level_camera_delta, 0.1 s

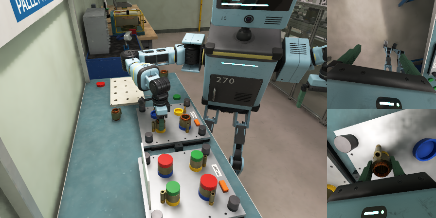R -18 642 841, 0 100 0, -20 0 98, 48. L 592 462 719, 0 100 0, -96 0 27, 110. Base. Camera 1589, 0 55 84, 100 0 0

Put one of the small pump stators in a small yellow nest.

R500500500500500500520 L500500500 B500500500
